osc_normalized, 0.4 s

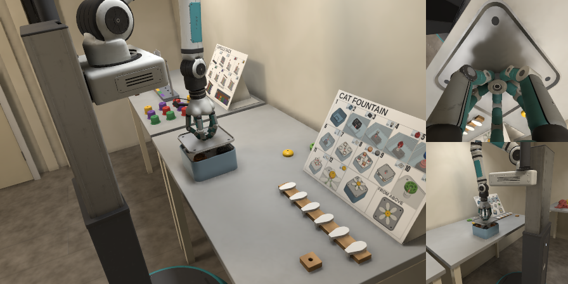R 322 85 138, 0 0 -100, 96 -27 0, 24, tips 0 -20 145, 19 -6 146, 12 17 146, -11 16 146, -19 -6 145. Base. Camera -122 -983 686, 36 82 -45, 87 -46 -14

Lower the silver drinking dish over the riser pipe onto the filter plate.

[0.005, 0.000, -0.103, 0.000, 0.000, 0.000, 0.88, 0.000, 0.000, 0.000, 0.000, 0.000, 0.000, 0.000, 0.000, 0.000, 0.000, 0.000, 0.000, 0.000, 0.000, 0.000, 0.000, 0.000, 0.000]
